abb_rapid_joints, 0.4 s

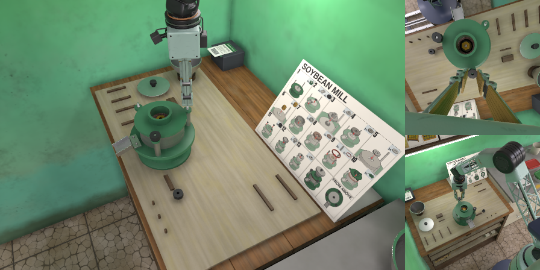R joints -19 37 102 0 40 -138, 761 250 218, 1 0 -100, 39 92 0, 29. Torso joints 230. Base. Camera 463 -462 835, 31 62 -72, 90 -44 0
MoveAbsJ [-18.9,37.4,102.3,-0.2,39.7,-137.8], vmax, fine, tool0;
g_MoveTo 28.7;
Set_torso [230.0];
Set_base [0.0,0.0,0.0];

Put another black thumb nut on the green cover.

MoveAbsJ [-19.0,37.7,102.3,-0.3,39.6,-137.9], vmax, fine, tool0;
g_MoveTo 15.0;
Set_base [0.0,0.1,0.0];
